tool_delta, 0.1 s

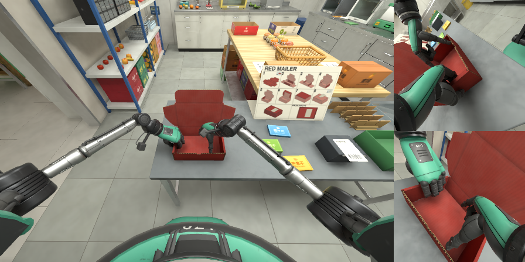R 39 517 363, -15 98 -10, -41 3 91, 71, tips 15 -12 123, 15 106 124, 6 43 74, -10 40 66, -22 39 59. L -109 553 358, 1 99 13, -100 0 4, 3, tips 15 -41 122, 21 -59 124, 4 -59 124, -12 -59 121, -28 -60 110. Base. Head 0 47. Camera 584, 0 77 64, 100 0 0

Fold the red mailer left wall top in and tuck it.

R504501491499506514501t500500500i500500500m500500500r499500500l500501500 L500499502500500500497t503473486i499512495m501510496r501505498l500500500
